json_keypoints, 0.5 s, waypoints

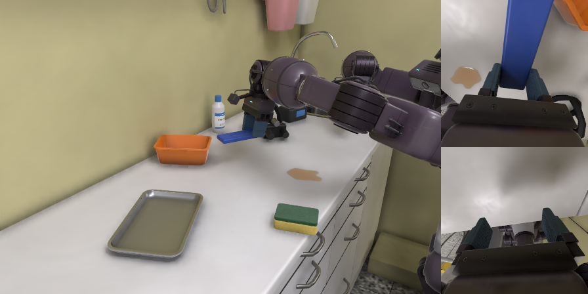R 560 1 948, 0 0 -100, 0 -100 0, 94. L 765 386 966, 9 16 -98, 86 -52 -1, 49. Camera 260 1326 1358, 51 -77 -39, -83 -55 0
{"right": {"points": [559.8, 0.6, 1068.0, 559.9, 57.6, 948.0, 559.8, -56.4, 948.0]}, "left": {"points": [753.6, 366.0, 1083.6, 794.3, 368.0, 965.6, 735.3, 403.5, 965.9]}}

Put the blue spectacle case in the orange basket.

{"right": {"points": [559.9, 0.4, 1068.1, 559.9, 57.5, 948.1, 559.7, -56.5, 948.1]}, "left": {"points": [897.8, 460.3, 1071.8, 932.7, 446.1, 954.2, 904.9, 497.0, 954.1]}}
